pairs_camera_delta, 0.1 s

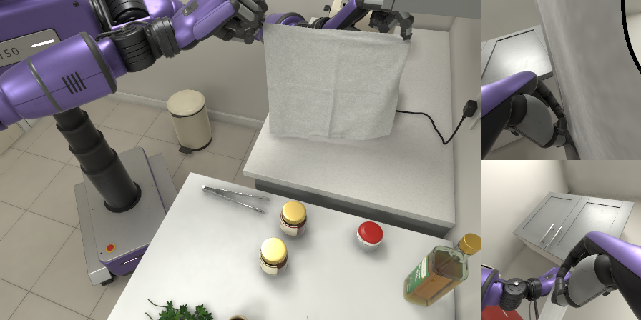R 58 -359 850, 84 7 54, 44 -69 -58, 0, tips 29 70 196, 33 90 198, 12 79 110, -18 75 98, -39 73 89. L 400 -286 772, 74 54 -39, 1 58 82, 0, tips 29 -68 196, 32 -92 197, 12 -79 110, -18 -75 98, -39 -73 89. Camera 1754, -7 -63 -78

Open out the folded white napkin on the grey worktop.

R: position x=+0 y=+0 z=+0 thumb thumb_x=+1 thumb_y=+10 thumb_z=-4 index index_x=+2 index_y=-10 index_z=-5 middle middle_x=+0 middle_y=+0 middle_z=+0 ring ring_x=+0 ring_y=+1 ring_z=+0 little little_x=+1 little_y=+0 little_z=+0 | L: position x=+0 y=+0 z=+0 thumb thumb_x=+1 thumb_y=-12 thumb_z=-6 index index_x=+2 index_y=+11 index_z=-5 middle middle_x=+0 middle_y=+1 middle_z=+0 ring ring_x=-1 ring_y=-1 ring_z=+0 little little_x=+1 little_y=-1 little_z=+0
